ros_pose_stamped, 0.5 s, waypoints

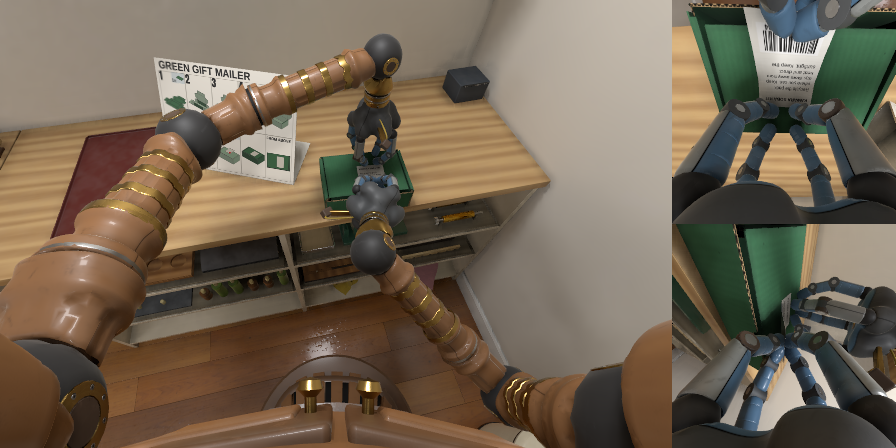R 604 -95 112, 90 -12 -41, 24 -64 73, 3, tips 0 -11 178, 11 0 178, 0 12 178, -11 0 179. L 726 -82 97, 2 0 -100, -82 57 -2, 32, tips 0 24 179, 24 0 179, 3 -28 181, -28 -1 181. Base. Head 1 57. Camera 105 1 703, 54 1 -84, 2 -100 0
right_pose: {position: {x: 0.6041, y: -0.0946, z: 0.1121}, orientation: {x: 0.776, y: 0.322, z: 0.470, w: 0.273}}
right_gripper: {position: 0.0029}
right_thumb: {thumb_x: 0.0000, thumb_y: -0.0107, thumb_z: 0.1782}
right_index: {index_x: 0.0112, index_y: 0.0005, index_z: 0.1777}
right_middle: {middle_x: 0.0001, middle_y: 0.0119, middle_z: 0.1784}
right_ring: {ring_x: -0.0108, ring_y: 0.0005, ring_z: 0.1789}
left_pose: {position: {x: 0.7262, y: -0.0821, z: 0.0973}, orientation: {x: -0.465, y: 0.885, z: -0.006, w: 0.008}}
left_gripper: {position: 0.0319}
left_thumb: {thumb_x: 0.0000, thumb_y: 0.0236, thumb_z: 0.1791}
left_index: {index_x: 0.0238, index_y: 0.0000, index_z: 0.1786}
left_middle: {middle_x: 0.0029, middle_y: -0.0280, middle_z: 0.1810}
left_ring: {ring_x: -0.0278, ring_y: -0.0012, ring_z: 0.1809}
base: {forward: 0.0000, left: 0.0000, turn_left: 0.000}
head: {pan: 0.020, tilt: 0.999}

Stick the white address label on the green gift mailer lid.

right_pose: {position: {x: 0.6115, y: -0.0935, z: 0.1231}, orientation: {x: 0.757, y: 0.305, z: 0.506, w: 0.279}}
right_gripper: {position: 0.0000}
right_thumb: {thumb_x: -0.0010, thumb_y: -0.0027, thumb_z: 0.1742}
right_index: {index_x: 0.0022, index_y: -0.0005, index_z: 0.1727}
right_middle: {middle_x: 0.0002, middle_y: 0.0008, middle_z: 0.1716}
right_ring: {ring_x: 0.0016, ring_y: 0.0003, ring_z: 0.1718}
left_pose: {position: {x: 0.7261, y: -0.0818, z: 0.0913}, orientation: {x: -0.464, y: 0.886, z: -0.004, w: 0.004}}
left_gripper: {position: 0.0291}
left_thumb: {thumb_x: 0.0000, thumb_y: 0.0235, thumb_z: 0.1791}
left_index: {index_x: 0.0237, index_y: 0.0001, index_z: 0.1786}
left_middle: {middle_x: 0.0015, middle_y: -0.0247, middle_z: 0.1798}
left_ring: {ring_x: -0.0257, ring_y: 0.0015, ring_z: 0.1798}
base: {forward: -0.0001, left: 0.0000, turn_left: 0.000}
